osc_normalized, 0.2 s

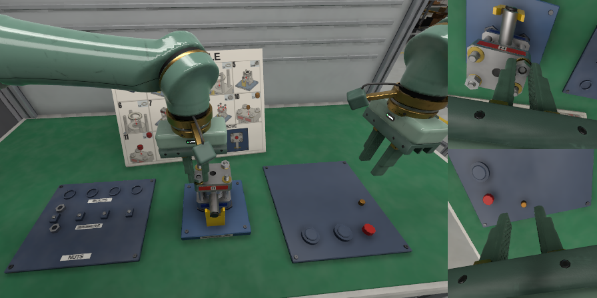R 469 -295 141, 0 0 -100, 100 8 0, 30. L 456 50 119, 0 -1 -100, -9 100 -1, 16. Base. Camera 184 -1 431, 75 0 -67, 0 -100 0

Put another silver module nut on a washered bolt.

[0.000, 0.000, 0.000, 0.000, 0.000, 0.000, 0.46, -0.001, -0.003, -0.001, 0.005, -0.001, -0.363, 0.81, 0.000, 0.000, 0.000]
